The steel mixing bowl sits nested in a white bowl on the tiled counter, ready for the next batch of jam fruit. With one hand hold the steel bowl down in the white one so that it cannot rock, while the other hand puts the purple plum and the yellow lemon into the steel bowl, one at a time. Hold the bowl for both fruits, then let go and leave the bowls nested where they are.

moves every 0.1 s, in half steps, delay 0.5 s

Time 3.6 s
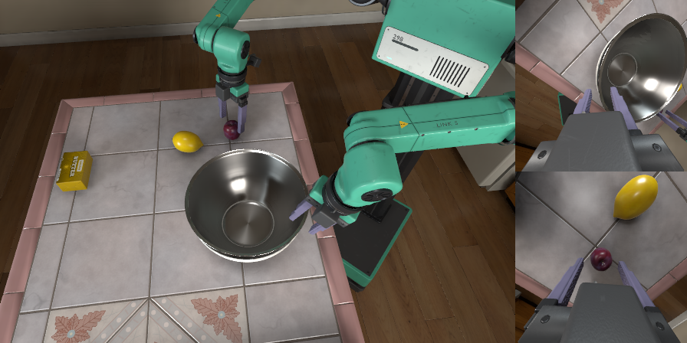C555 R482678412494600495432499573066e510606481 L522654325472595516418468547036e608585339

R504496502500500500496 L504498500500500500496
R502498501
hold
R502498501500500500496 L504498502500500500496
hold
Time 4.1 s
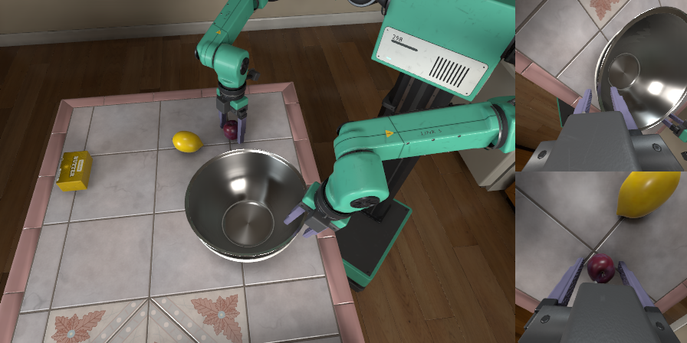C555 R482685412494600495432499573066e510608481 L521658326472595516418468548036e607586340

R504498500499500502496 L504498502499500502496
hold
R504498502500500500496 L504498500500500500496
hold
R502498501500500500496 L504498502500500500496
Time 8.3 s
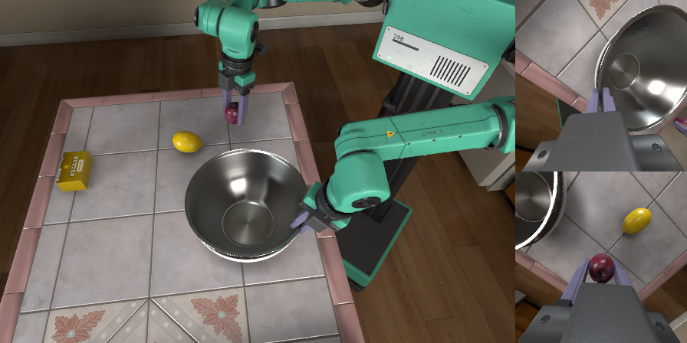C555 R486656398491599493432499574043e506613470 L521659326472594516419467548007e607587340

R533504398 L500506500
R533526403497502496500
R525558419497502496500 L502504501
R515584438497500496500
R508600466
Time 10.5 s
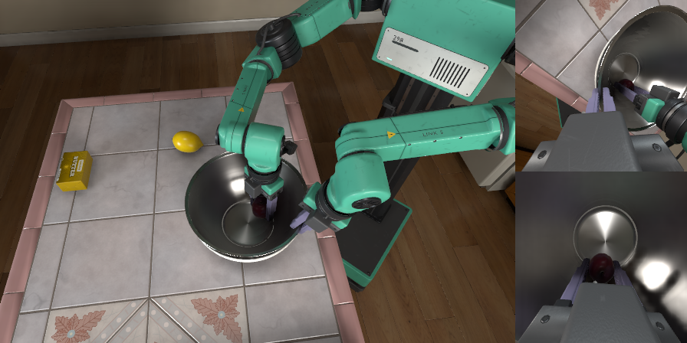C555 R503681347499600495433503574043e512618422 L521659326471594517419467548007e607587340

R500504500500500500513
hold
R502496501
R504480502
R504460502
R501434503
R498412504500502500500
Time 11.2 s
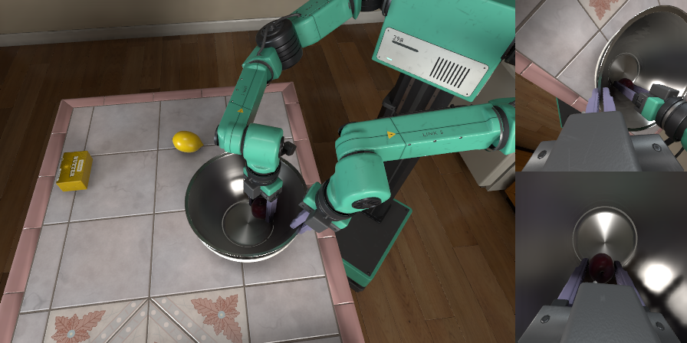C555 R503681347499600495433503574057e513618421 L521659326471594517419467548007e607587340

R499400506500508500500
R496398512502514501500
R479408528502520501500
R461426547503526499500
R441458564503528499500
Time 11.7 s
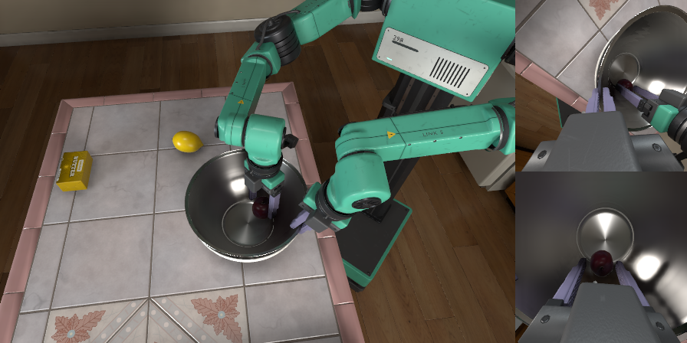C555 R503673347499600495433503574056e511615422 L521659326471594517419467548007e607587340

R429488574502528501524 L501506503
R429504578502528501500
R432508578502528501500
R431510579502526501500
R429510578502528501500
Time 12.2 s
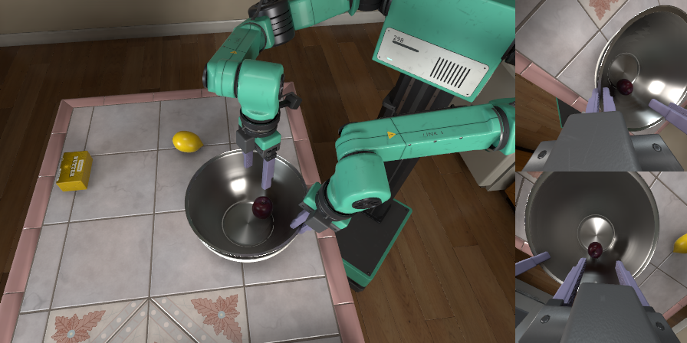C555 R499648353497600495445502583056e507606426 L521659326471594517419467548007e607587340

R429514578502528501500
R427520578501528503500
R430530577501528503500
R435540570501526503500
R444552557501526503500
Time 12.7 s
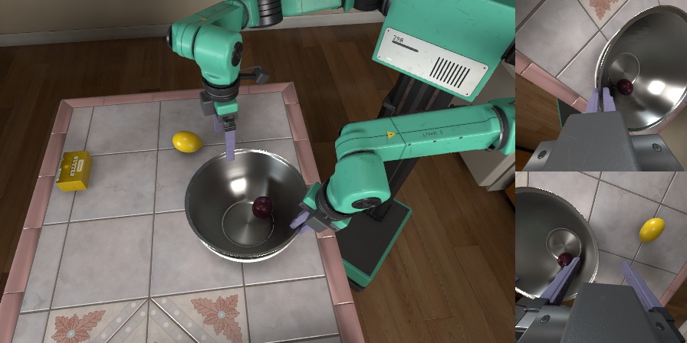C555 R478648376496600497470501595080e502605446 L521659326471594516419467548007e607587340

R456562543501524503500
R474560525499518502500
R488546510499510502500
R496526503
L502504501
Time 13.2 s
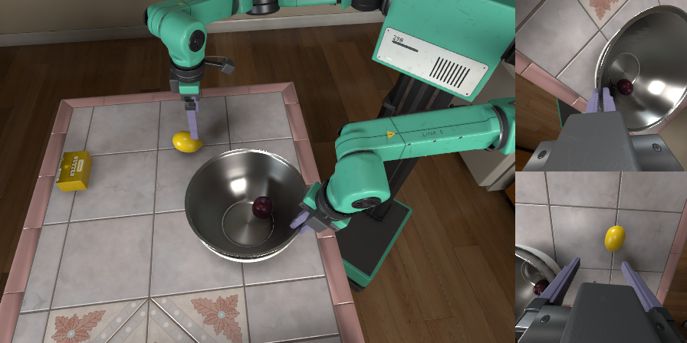C555 R460655394494600499493501600080e502606456 L521659326472594516419467548007e607587340

hold
R502498501 L501506503
R502502501
R497518501500502500500
R492536503500506500500
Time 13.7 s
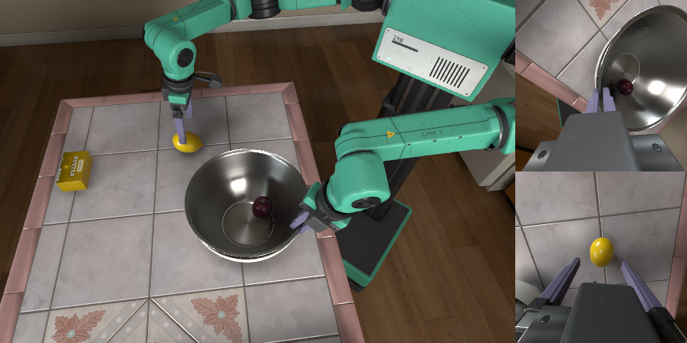C555 R454668401493600500507501600080e502609457 L521659326472594516419467548007e607587340

R492554503
R497564501
R500554500500502500500
R500536500 L502504501
R503518499499500502500
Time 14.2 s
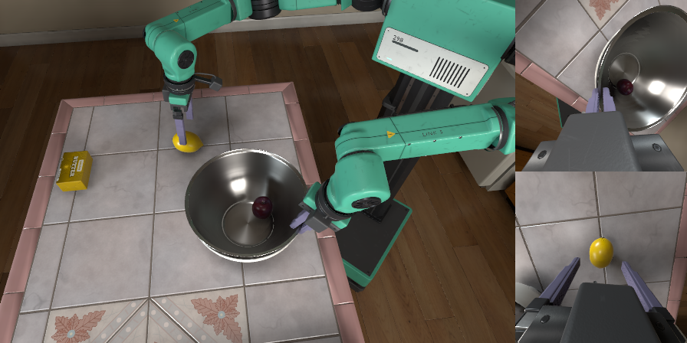C555 R453670401493600500508501600080e503609457 L521659326472594516419467548007e607587340

hold
R502498501 L501506503
R500498500500500500492
hold
hold
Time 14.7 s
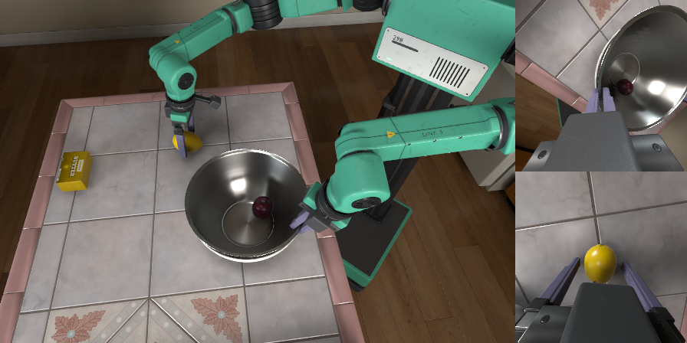C555 R452685401493600500511501599080e503614455 L521659326472594516419467548007e607587340

R503498499500500500492
hold
R502498501500500500492
hold
R500498500500500500492
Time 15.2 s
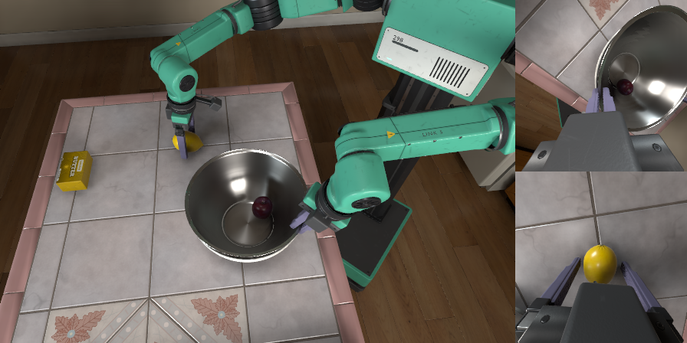C555 R452685401493600500510501599072e503614455 L521659326472594516419467548007e607587340

hold
hold
R503496499
R503484499500500500492
R501470498
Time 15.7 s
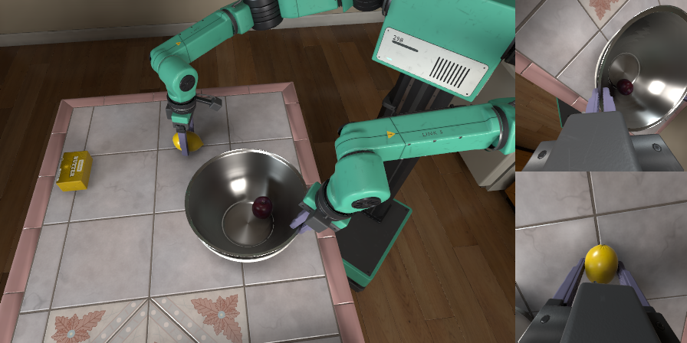C555 R452685401493600500510501599056e503614455 L521659326472594516419467548007e607587340

R502450496499500502500
R504436496497500505500
R507428490497500505500
R511432488497500505500
R509446487
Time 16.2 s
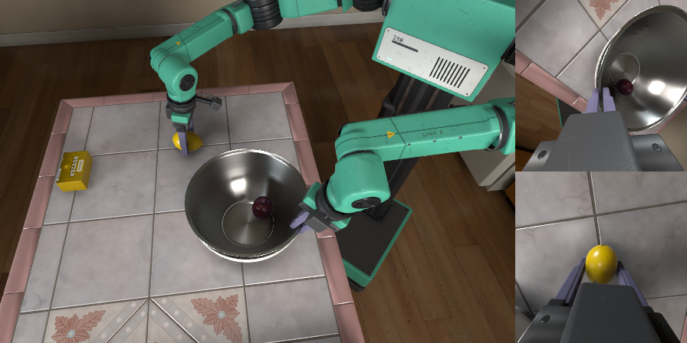C555 R452683401493600500510501599054e503613455 L521659326472594516419467548007e607587340

R507464490499500502500
R504482496
hold
hold
hold
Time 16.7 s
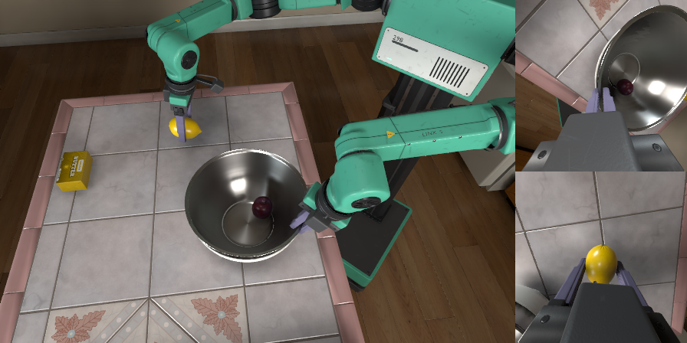C555 R453668399489599498510504599054e503609459 L521659326472594516419467548007e607587340

R512488486
R522474471
R534458450498500499500
R546448436496500498500
R551446425495500497500
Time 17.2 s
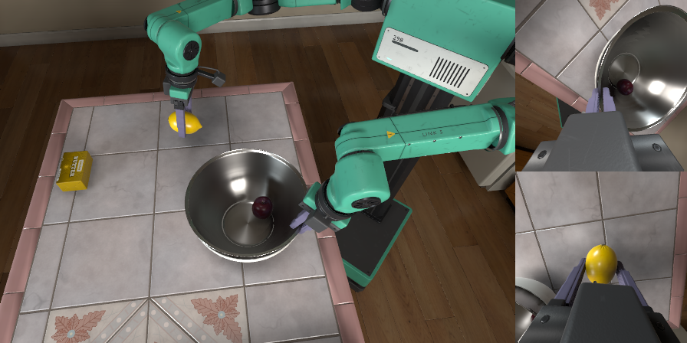C555 R454663398488599497510504599054e502607459 L521659326472594516419467548007e607587340

R554448420495500497500
R557454414495500497500
R557462410495498497500e508496426
R558476408495498497500
R560488407495500497500
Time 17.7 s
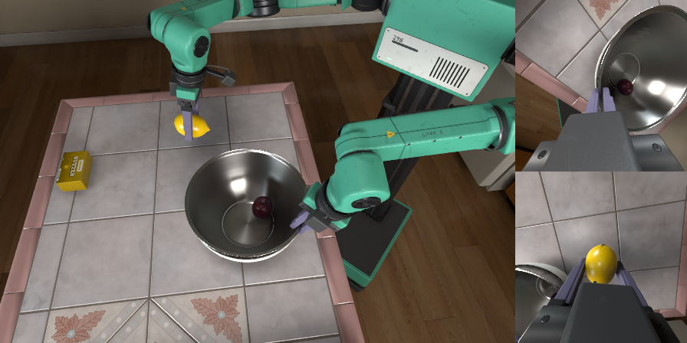C555 R462654387489599495510506599054e502606454 L521659326472594516419467548007e607587340

R560506407495500497500
R556526412495500497500
R542556425495500497500
R527580442494500499500
R513598462
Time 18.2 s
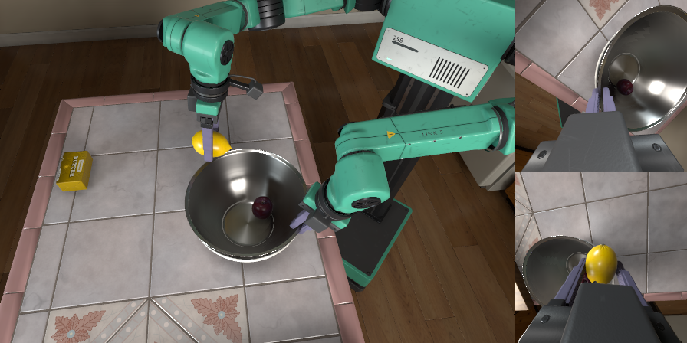C555 R477644363492599491510510599054e503604436 L521659326472594516419467548007e607587340

R503604477
R499594488
R496578494
R495556497
R496538498 L502504501
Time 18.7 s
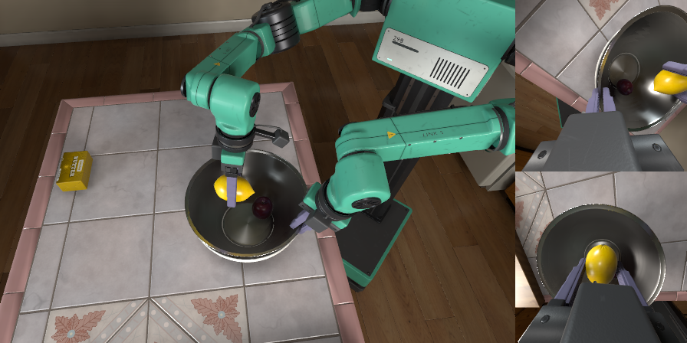C555 R488657343494599487510513599054e510607420 L521659326471594516419467548007e607587340

R497518501
R499506502 L501506503
hold
hold
R502502501500500500514
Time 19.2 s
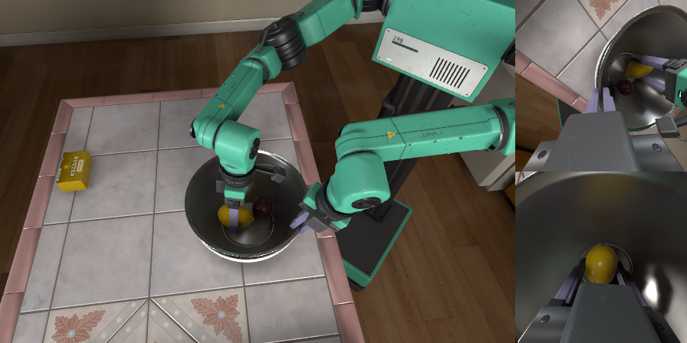C555 R488678340494599487510514599054e514614416 L521659326471594516419467548007e607587340

R502504501500500500513
hold
R501496503
R502480505
R503460508
R505434512
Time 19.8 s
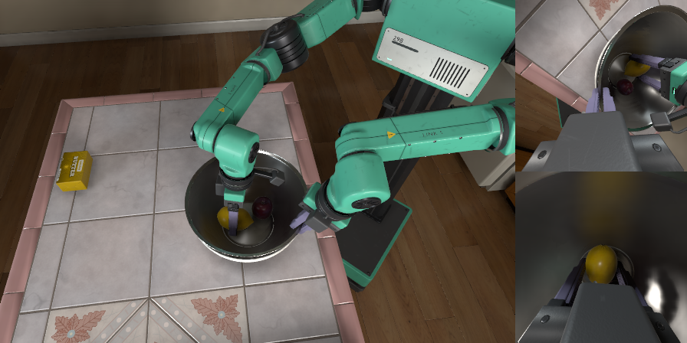C555 R488680339494599487510514598062e515615416 L521659326471594516419467548007e607587340

R507414513
R504404522501500498500
R502404537
R496414556e477482537
R491426576504500497500
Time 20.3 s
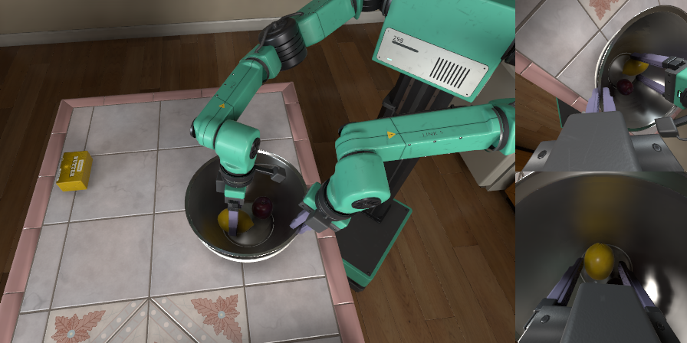C555 R488676340493599486510514598067e514614417 L521659326471594517419467548007e607587340

R485448593
R484468604
R484480606
R487482606504500497500
R488484604
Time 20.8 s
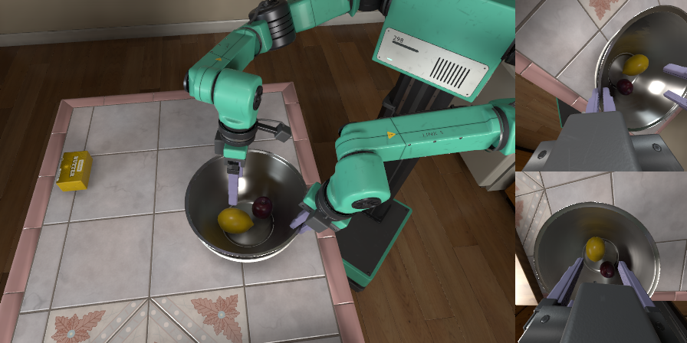C555 R488650350494599486510514598067e506607429 L521659326471594517419467548007e607587340

R489486597
R491488576504500497500
R494492553
R497496528503500499500
hold
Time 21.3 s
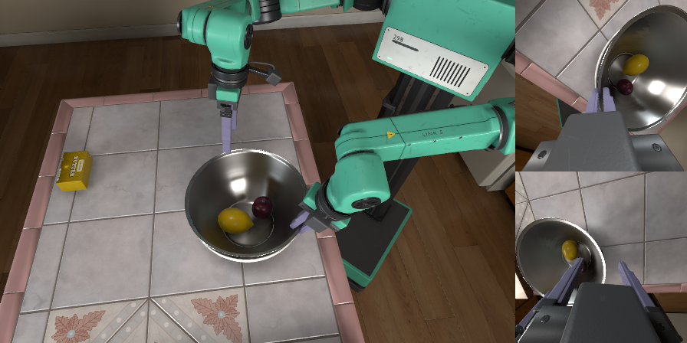C555 R485643374494599487510513599067e502607449 L521659326472594516419467548007e607587340

hold
hold
L502500501500500500527
hold
hold
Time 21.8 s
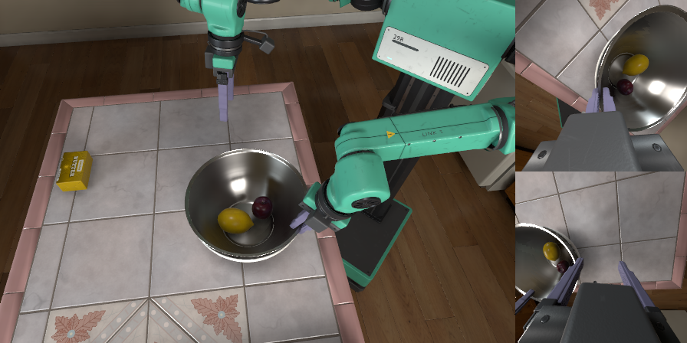C555 R482640392495599489510512599067e503604465 L521659326472594516419467548007e607587340

hold
hold
hold
R504498502 L507490499
L510480498500498500500
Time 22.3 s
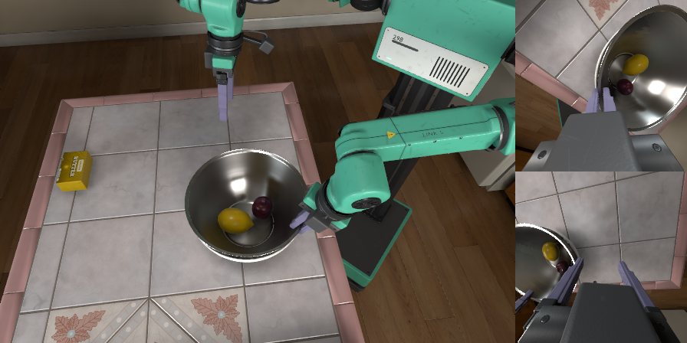C555 R482641392495599489510511599067e503604464 L520659326471594517419467548033e607587340

L515462496
L521442493
L533428492
L547422492e540458491
L558428496
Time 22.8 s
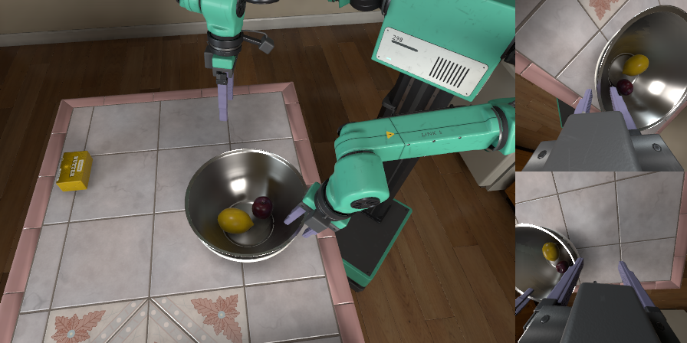C555 R482640392495599489510511599067e503604465 L521658326472595516419467548034e608587340

L564440497
L559454498
L547468501
L530482502
hold
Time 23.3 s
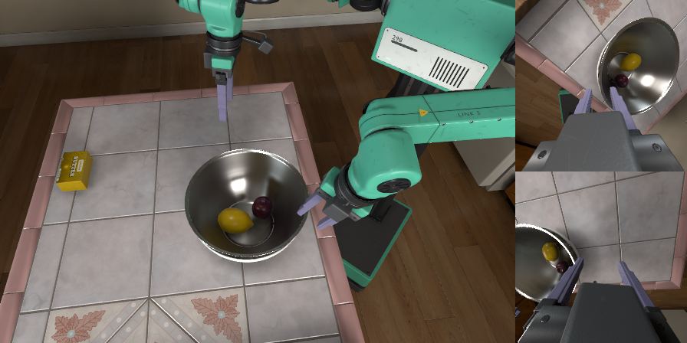C555 R482641392495599489510511599067e503604465 L527643324471594516418467547034e616578337

L504498502
hold
L504498502
hold
hold
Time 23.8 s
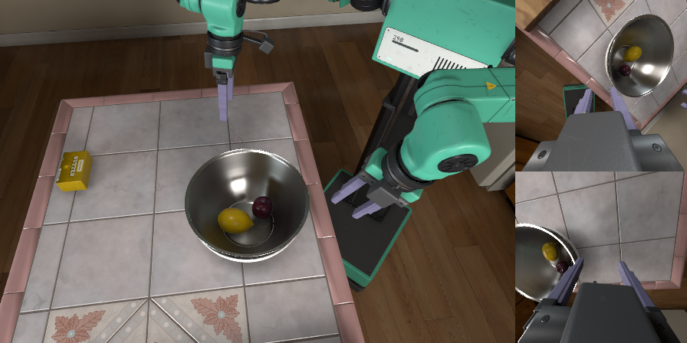C555 R482641392495599489510511599067e503604465 L540632324471594516418467547034e629572335

L508498502
hold
hold
hold
hold
